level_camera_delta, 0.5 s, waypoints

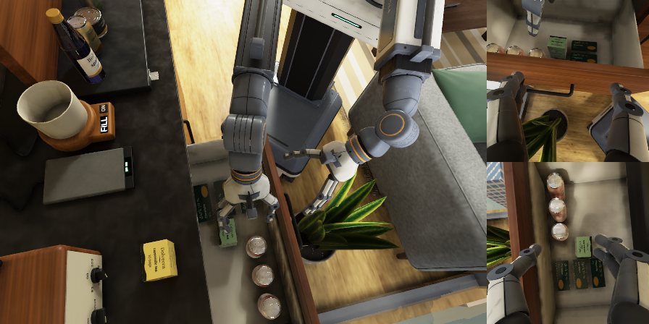R 37 620 116, 7 90 -43, -99 -1 -16, 81, tips 0 -50 145, 12 48 146, -12 48 146. L 167 629 214, -64 74 -21, -29 3 96, 126, tips 0 75 145, 12 -74 147, -12 -74 147. Camera 1416, 4 92 39, 100 -4 0

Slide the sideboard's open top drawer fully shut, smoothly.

R502410487505500501515t500491500i500509500m500509500 L492578543498501513500
